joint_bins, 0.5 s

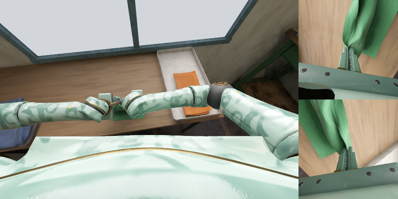R joints 55 5 -96 104 59 -115 44, 360 55 870, 48 4 -88, 87 5 48, 3. L joints 46 51 -89 133 44 -99 31, 342 187 872, 48 1 -88, -88 -5 -48, 3. Torso joints 389. Base. Head 0 64. Camera 111 0 1404, 44 0 -90, 0 -100 0

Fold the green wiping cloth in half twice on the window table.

143 127 148 122 157 128 110 0 151 128 145 123 176 126 111 0 128 128 128 128 128 128
